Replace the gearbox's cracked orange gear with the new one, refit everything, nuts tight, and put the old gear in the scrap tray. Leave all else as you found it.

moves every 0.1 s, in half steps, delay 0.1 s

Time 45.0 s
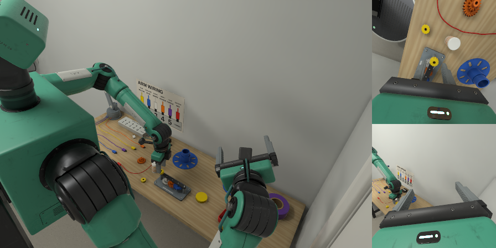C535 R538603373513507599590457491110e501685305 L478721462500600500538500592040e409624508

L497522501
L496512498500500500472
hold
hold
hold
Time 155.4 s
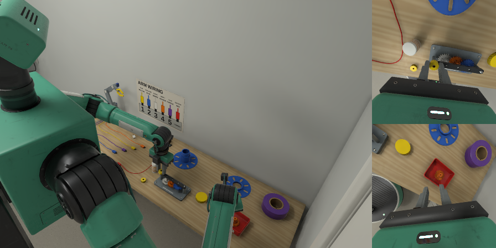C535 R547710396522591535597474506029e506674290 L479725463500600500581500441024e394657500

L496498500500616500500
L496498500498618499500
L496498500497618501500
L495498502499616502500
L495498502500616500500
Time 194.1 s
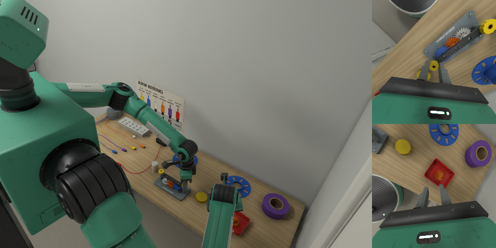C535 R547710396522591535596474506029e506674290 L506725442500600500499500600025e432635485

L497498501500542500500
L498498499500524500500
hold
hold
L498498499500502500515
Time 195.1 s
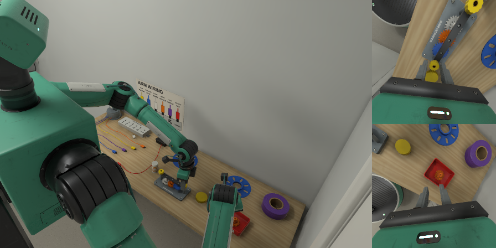C535 R547710396522591535596474506029e506674290 L506725442500600500530500596033e433634485

L497498501500422500500e492520498
L497498501498404499500
L497498501500398500500
L497498501500398500500
L498498499500398500500
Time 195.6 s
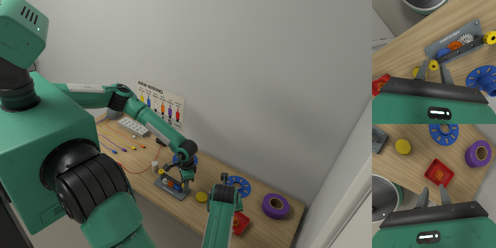C535 R547710396522591535596474506029e506674290 L507725442500600500466500594033e431637485

L497498501500398500500
L497498501500404500500
L497500501501432498500
L496498498501462498479
L496498498
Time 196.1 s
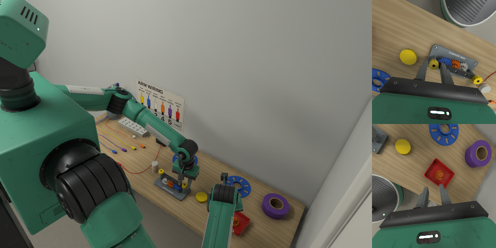C535 R547710396522591535596474506029e506674290 L507725442500600500409500542033e429641485

hold
hold
hold
hold
L496498500500522500500
L496498500500540500500
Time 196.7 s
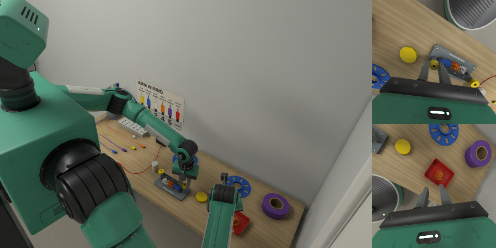C535 R547710396522591535596474506029e506674290 L507725442500600500406500533024e429641485

L496498500500534500500
hold
hold
L496498500499506502514
L496498500499506502509
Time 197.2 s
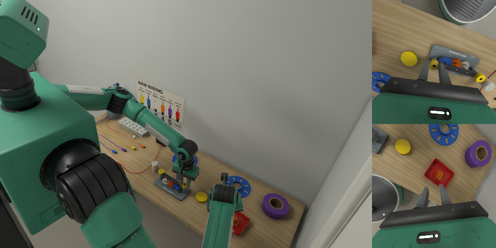C535 R547710396522591535597474506029e506674290 L507725442501600500412501548024e429640485

hold
hold
hold
L498494499
L497488501
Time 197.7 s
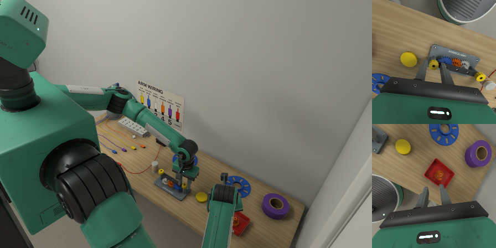C535 R547710396522591535596474506029e506674290 L507725442500600500413500550033e429640485

L496474500501500498500
L492462502501502498500
L477448508503506495500
L457440516503512490500
L433436527507522483500
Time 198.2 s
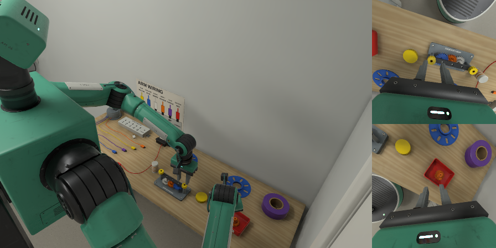C535 R547710396522591535597475506029e506674290 L504717443503600501415502553033e428636489

L414436533509528480500
L402442538511530479500
L397452540514532478500
L396466541517534477500
L397476540519532478500
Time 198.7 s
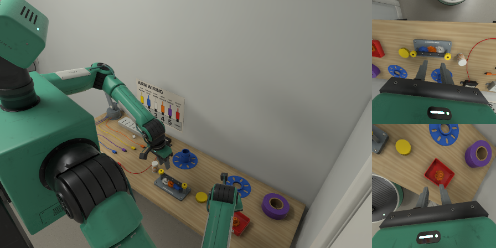C535 R546710396522591535597474506029e506674290 L481702452523597508433510574033e407624508

L409486533517526482500
L428494524512522486500
L455498516508514493500
L476498510505506496500
L491498504
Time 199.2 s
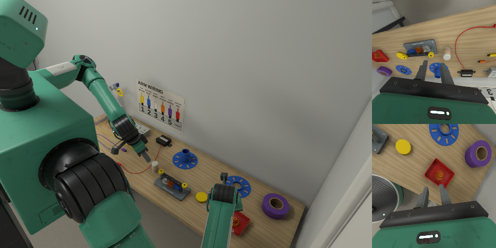C535 R546710396522591535596474506029e506674289 L463700459537592513450508586033e385620518

hold
hold
hold
hold
hold
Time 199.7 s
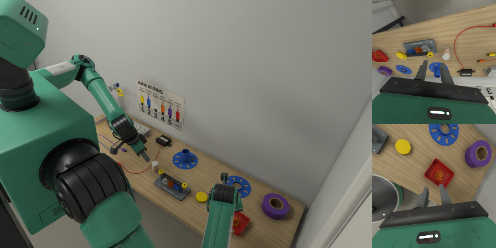C535 R546710396522591535596474506029e506674290 L462700459538592514450508586033e383620518

hold
hold
hold
hold
hold
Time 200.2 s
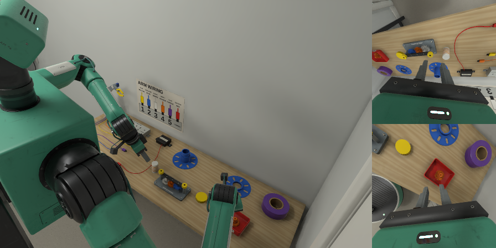C535 R546710396522591535596474506029e506674290 L462700459538592514450508586033e384620518

done
